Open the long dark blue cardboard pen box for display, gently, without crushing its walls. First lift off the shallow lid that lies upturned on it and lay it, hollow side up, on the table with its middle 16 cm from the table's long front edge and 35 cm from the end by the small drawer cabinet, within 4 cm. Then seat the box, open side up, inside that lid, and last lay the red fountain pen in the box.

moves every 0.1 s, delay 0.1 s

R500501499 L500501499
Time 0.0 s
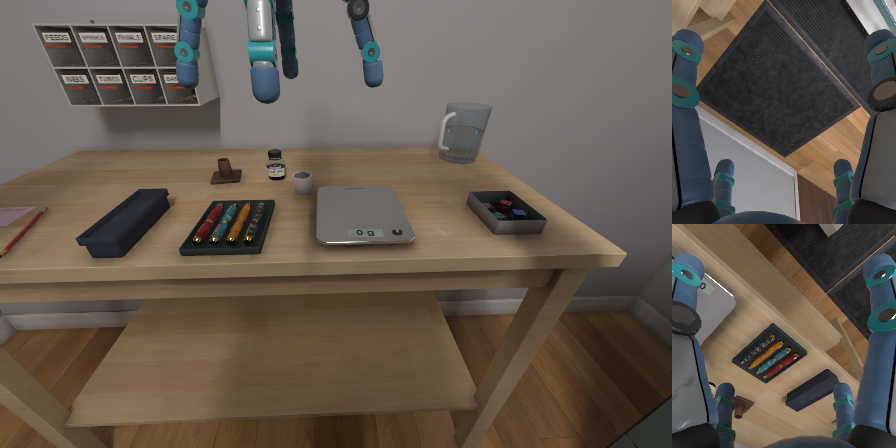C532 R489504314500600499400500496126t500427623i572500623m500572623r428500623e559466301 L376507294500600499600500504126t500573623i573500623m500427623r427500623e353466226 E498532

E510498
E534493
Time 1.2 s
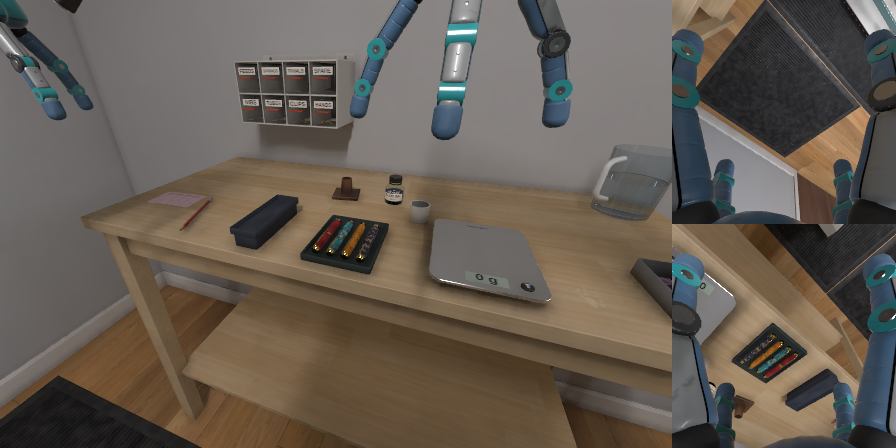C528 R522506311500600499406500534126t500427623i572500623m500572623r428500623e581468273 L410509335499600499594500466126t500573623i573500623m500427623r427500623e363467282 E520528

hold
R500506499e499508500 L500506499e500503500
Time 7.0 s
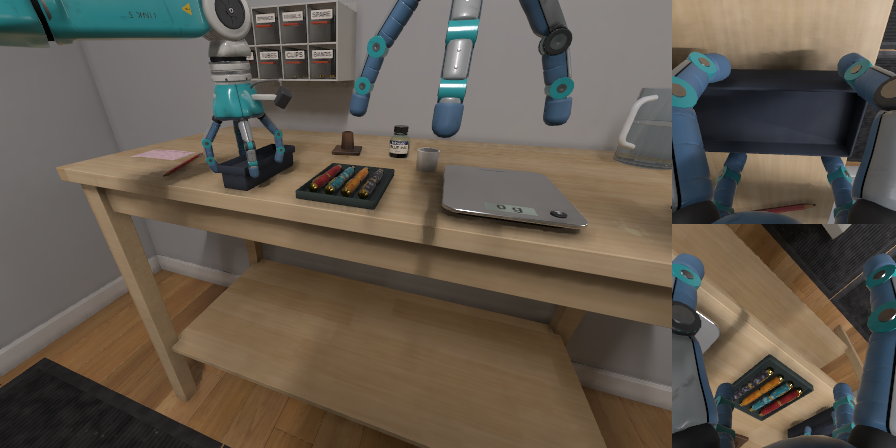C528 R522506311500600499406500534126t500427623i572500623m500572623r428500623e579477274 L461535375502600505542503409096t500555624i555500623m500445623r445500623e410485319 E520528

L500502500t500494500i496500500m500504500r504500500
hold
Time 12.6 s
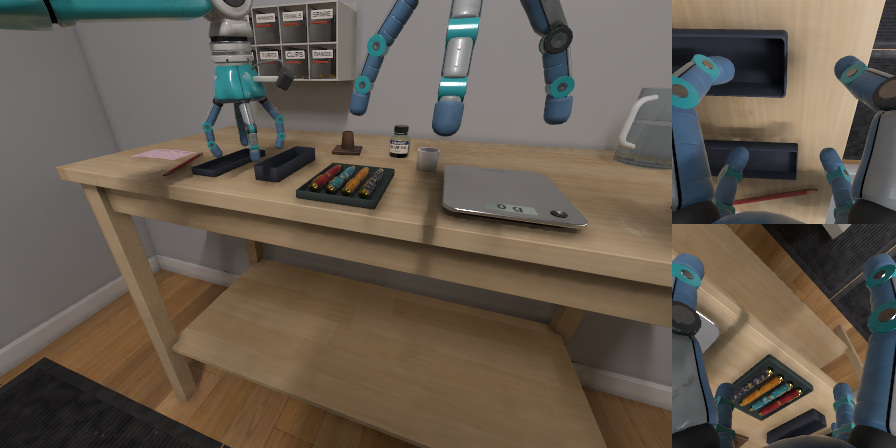C528 R522506311500600499406500534126t500427623i572500623m500572623r428500623e579477274 L464529378502600505542503409091t500553624i552500624m500448624r448500623e415482321 E520528

L521502518500501500500
L519502515
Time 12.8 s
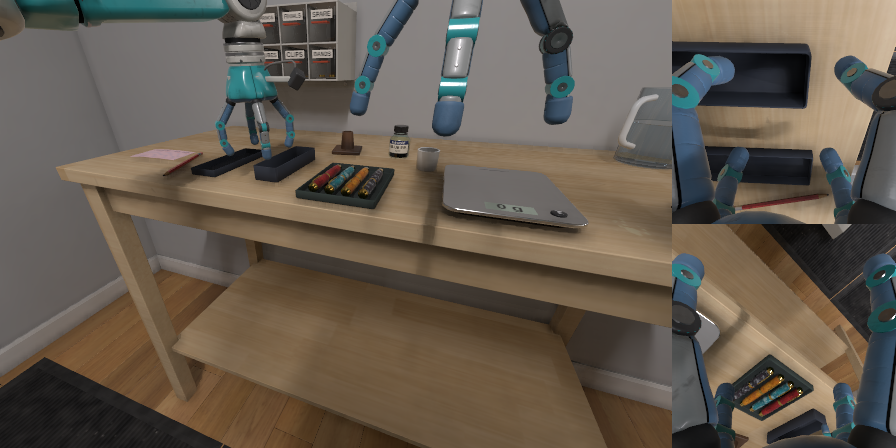C528 R522506311500600499406500534126t500427623i572500623m500572623r428500623e579477274 L468529382502600504541503409091t500553624i552500624m500448624r448500623e423481322 E520528

L514502511
L508502506
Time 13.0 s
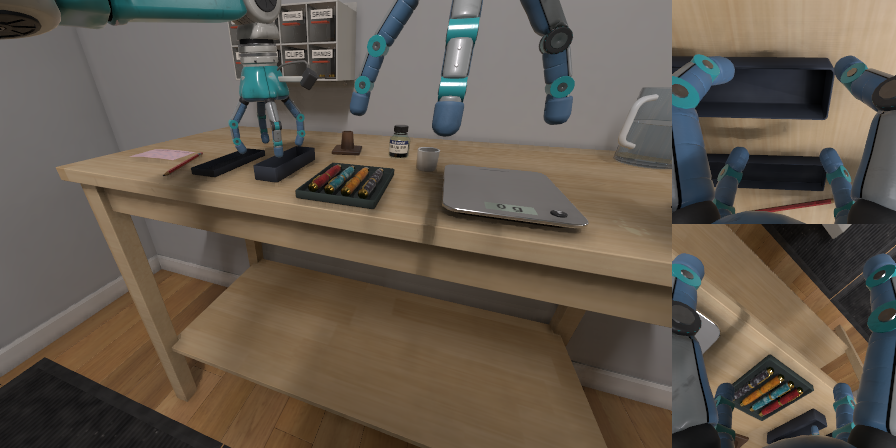C528 R522506311500600499406500534126t500427623i572500623m500572623r428500623e579477274 L471529385502600504541503409091t500553624i552500624m500448624r448500623e429480323 E520528

hold
hold
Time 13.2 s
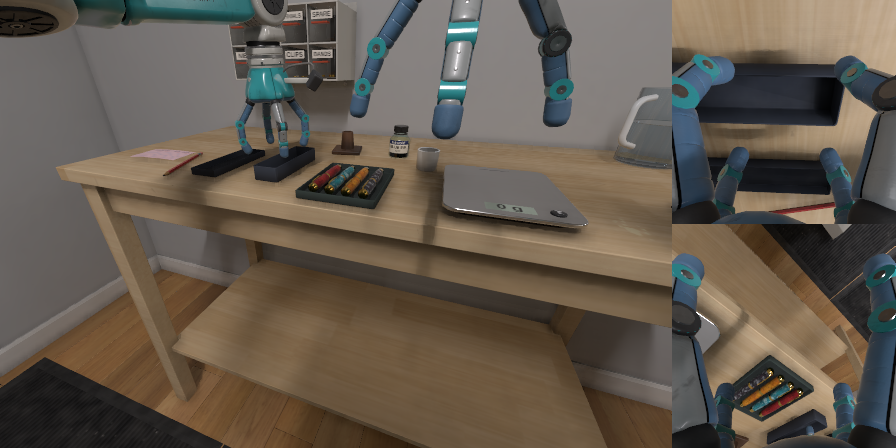C528 R522506311500600499406500534126t500427623i572500623m500572623r428500623e579477274 L472529385502600504541503409091t500553624i552500624m500448624r448500623e430480323 E520528

hold
hold
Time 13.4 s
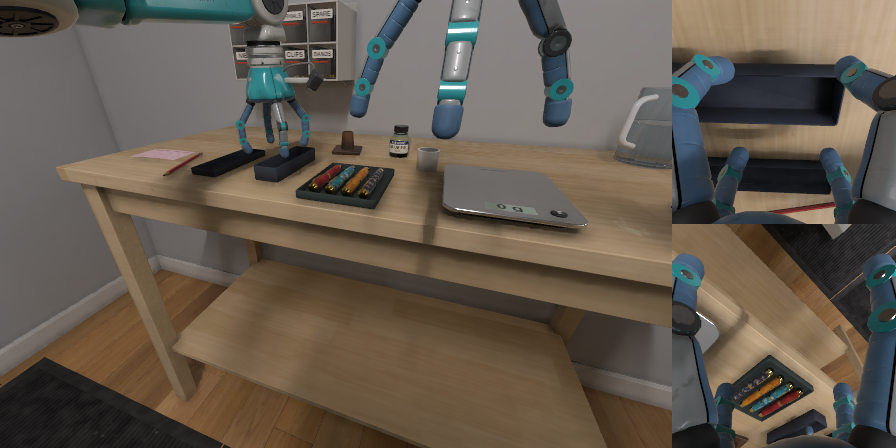C528 R522506311500600499406500534126t500427623i572500623m500572623r428500623e579477274 L472529386502600505541503409091t500553624i552500624m500448624r448500623e430480323 E520528

hold
L500500500
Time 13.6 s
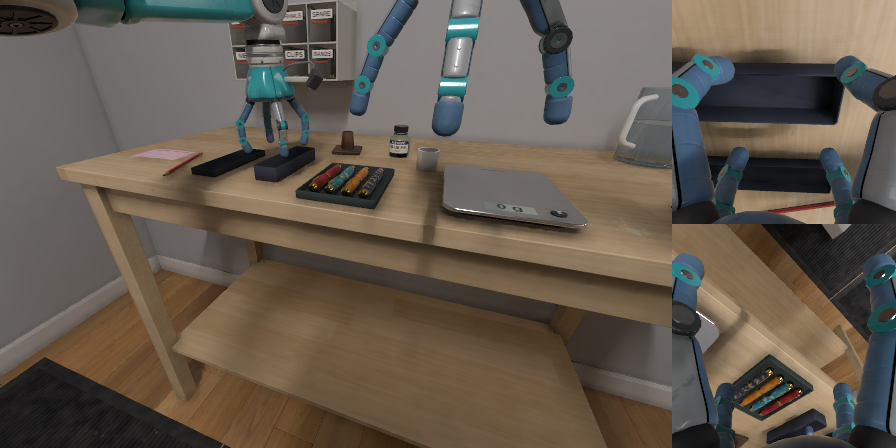C528 R522506311500600499406500534126t500427623i572500623m500572623r428500623e579477274 L472529386502600505541503409091t500553624i552500624m500448624r448500623e430480323 E520528

hold
hold
